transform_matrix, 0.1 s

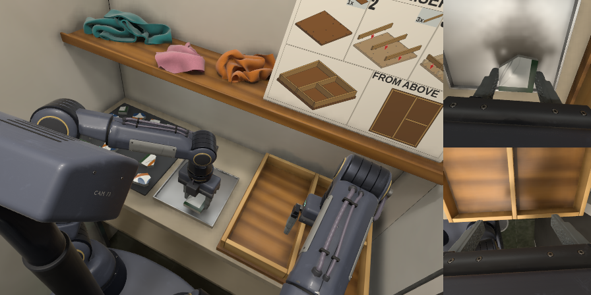R 278 -362 173, 0 0 -100, 0 -100 0, 110. L 330 -44 39, 0 1 -100, -6 -100 -1, 59. Base. Camera -87 -225 717, 68 21 -70, 41 -91 12
right matrix: 1.000 -0.001 -0.001 0.278 -0.001 -1.000 0.000 -0.362 -0.001 0.000 -1.000 0.173; gripper: 0.110
left matrix: 0.998 -0.060 0.003 0.330 -0.060 -0.998 0.010 -0.044 0.002 -0.010 -1.000 0.039; gripper: 0.059
base: 0.000 0.000 0.000

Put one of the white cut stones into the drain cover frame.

right matrix: 1.000 -0.001 0.000 0.278 -0.001 -1.000 0.000 -0.363 0.000 0.000 -1.000 0.172
left matrix: 0.999 -0.039 0.002 0.321 -0.039 -0.999 0.001 -0.073 0.002 -0.001 -1.000 0.035; gripper: 0.055
